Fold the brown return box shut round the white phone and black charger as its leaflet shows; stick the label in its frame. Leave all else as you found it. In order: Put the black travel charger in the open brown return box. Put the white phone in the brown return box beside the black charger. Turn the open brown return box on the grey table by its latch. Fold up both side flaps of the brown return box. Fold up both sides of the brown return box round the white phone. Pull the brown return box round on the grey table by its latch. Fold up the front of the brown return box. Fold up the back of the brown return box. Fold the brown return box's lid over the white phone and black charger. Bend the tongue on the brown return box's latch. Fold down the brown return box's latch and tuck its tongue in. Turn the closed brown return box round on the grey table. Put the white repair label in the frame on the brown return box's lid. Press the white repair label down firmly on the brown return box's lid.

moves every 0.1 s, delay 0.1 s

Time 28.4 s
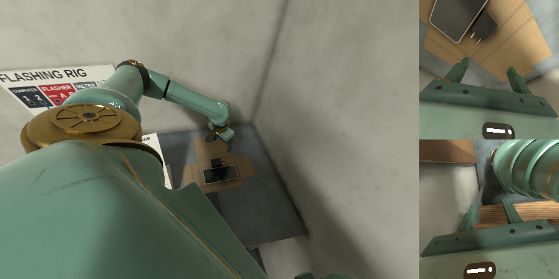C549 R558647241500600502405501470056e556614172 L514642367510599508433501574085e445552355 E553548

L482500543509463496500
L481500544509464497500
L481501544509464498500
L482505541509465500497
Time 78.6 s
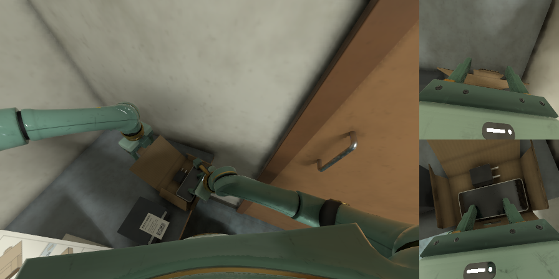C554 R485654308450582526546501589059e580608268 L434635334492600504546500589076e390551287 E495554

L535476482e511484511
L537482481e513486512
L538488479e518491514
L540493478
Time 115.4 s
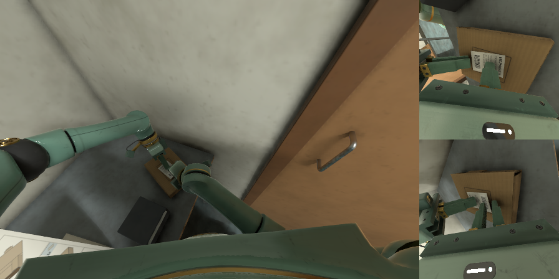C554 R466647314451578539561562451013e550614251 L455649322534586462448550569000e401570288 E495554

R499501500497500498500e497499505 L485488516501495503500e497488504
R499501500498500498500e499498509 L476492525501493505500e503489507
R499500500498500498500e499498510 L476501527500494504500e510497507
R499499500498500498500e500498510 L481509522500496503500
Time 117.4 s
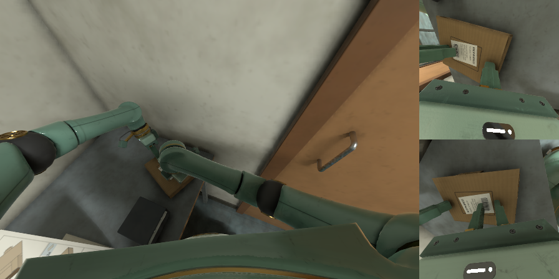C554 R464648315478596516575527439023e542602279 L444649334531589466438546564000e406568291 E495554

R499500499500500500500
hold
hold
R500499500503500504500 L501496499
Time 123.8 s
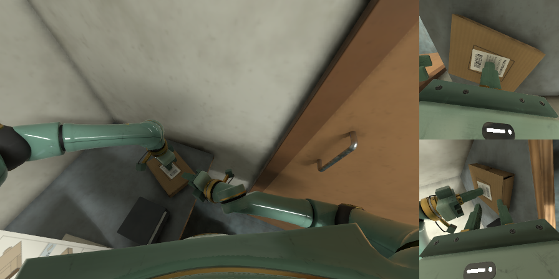C554 R479638306429554546545584470034e589606264 L458648321508599493425510565000e399561290 E495554

R514493491503497505500 L501503499
R508496495502498503500 L500504500
R502498498 L499504500
L499503500
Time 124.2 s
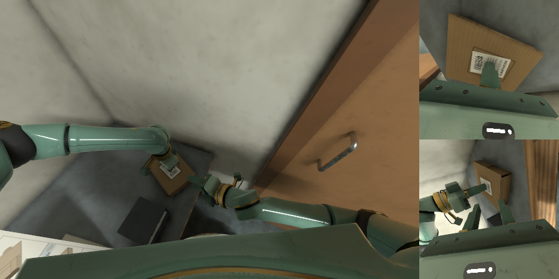C554 R485635302424546545540589476039e596604261 L458649320499600500425500566000e401561291 E495554

L499504500499500500514
hold
hold
hold
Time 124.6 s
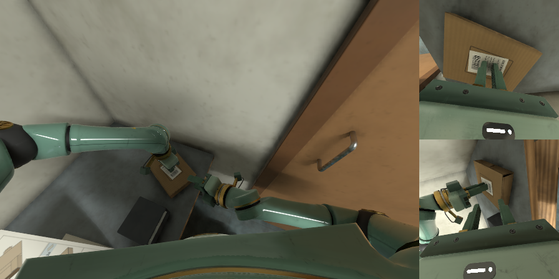C554 R485635302424546545540589476039e596604261 L458649321500600499425500566013e401561292 E495554

L500504499500500500514
hold
L500504498500500500514
hold
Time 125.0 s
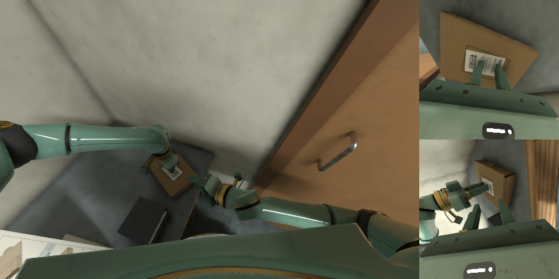C554 R485635302424546545540589476039e596604261 L458649321500600499425500566026e402561292 E495554

L500504498500500500514
hold
hold
hold
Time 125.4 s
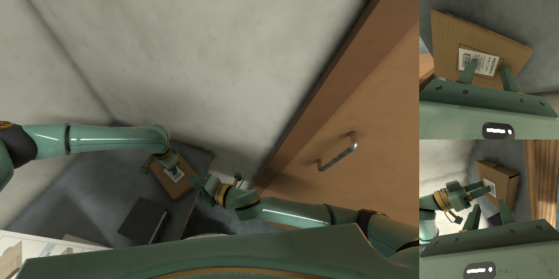C554 R485635302424546545540589476039e596604261 L458649321500600499425501566053e401561291 E495554

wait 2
R503499499 L500499499
R505497497 L501494498
R507497496 L505493496
R507497496 L509496492
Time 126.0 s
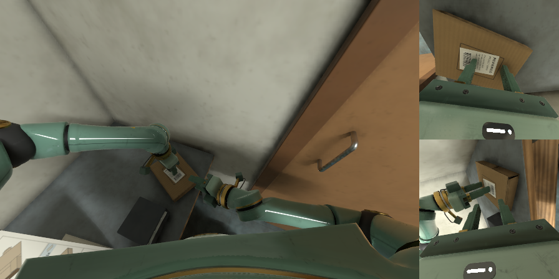C554 R486635302424546545540589476039e597603261 L458648320500600499425501566054e401561291 E495554

R506498497 L511500490
R506499497 L510501491
R506499497 L506503494
R506499497 L502504498
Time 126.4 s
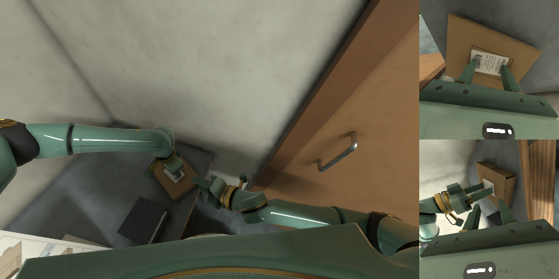C554 R489634300424546545540589476039e600602259 L462648317500600499425500566054e403561292 E495554

L500504500
L499504500
L500503500
L500504500
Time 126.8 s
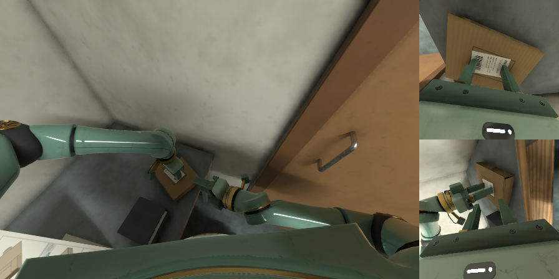C554 R490634300424546545540589476039e602601259 L463649317500600499425500566054e403562292 E495554

hold
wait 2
L500495500
L498484501500500500514
L491468504
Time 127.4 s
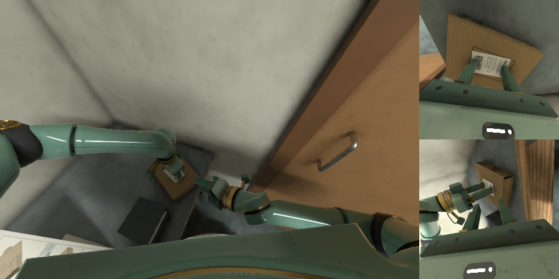C554 R490634300424546545540589476039e602601259 L463649316500600499425501566054e403561292 E495554

L484457506501500500525
L480452509
L480455510
L487472507
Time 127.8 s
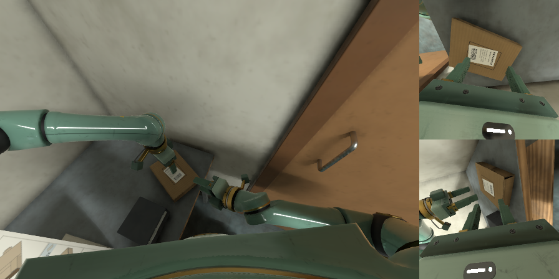C554 R490634300424546545540589476039e602601259 L458635318500600500425500566080e396551291 E495554

L496490503
L500498500
hold
R501497499500500500510
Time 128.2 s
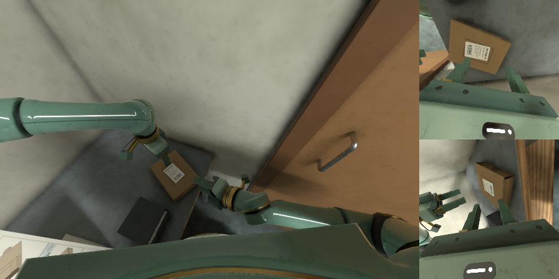C554 R490634300424546545540589476039e602601259 L454625321500600500425500566080e393546290 E495554

R505485498
R510472497500500500519
R511465496
R509467495
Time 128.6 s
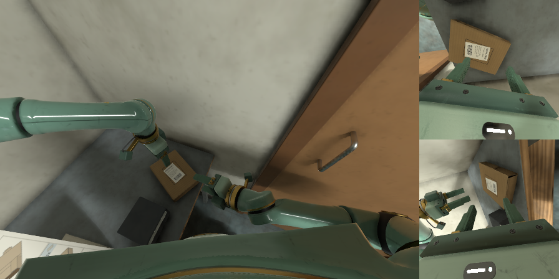C554 R492629299424546545540589476060e605599260 L454625321500600500425500566080e393546290 E495554

R504479496 L500500500
hold
R500499500
hold
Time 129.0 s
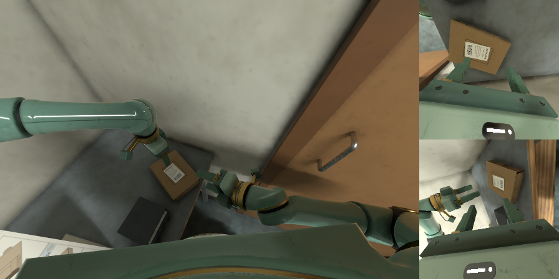C554 R495618298424546545540589476060e607596261 L454625321500600500425500566080e393546290 E495554

hold
hold
hold
hold
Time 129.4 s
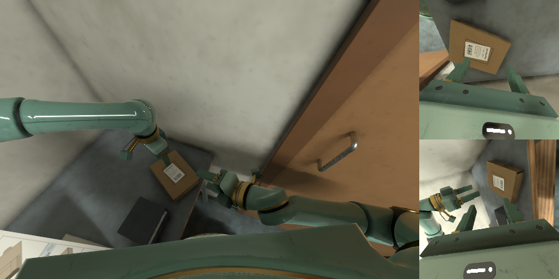C554 R495618298424546545540589476060e607596261 L454625321500600500425500566080e393546290 E495554

hold
hold
hold
hold
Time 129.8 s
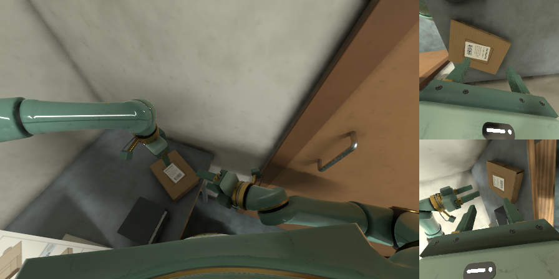C554 R495618298424546545540589476060e607596261 L454625321500600500425500566080e393546290 E495554

done
